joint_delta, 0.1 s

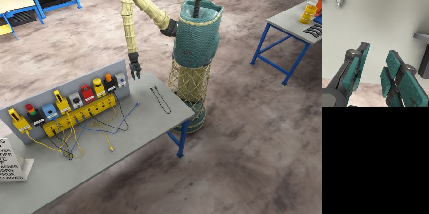R joints 148 23 -15 139 -69 -10 -5, 451 -382 135, 1 1 -100, 75 -66 0, 30. Torso joints 704. Base. Camera 1717 369 1433, -60 -24 -76, -38 93 1

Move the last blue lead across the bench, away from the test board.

R521567438478475474368500 B500500500
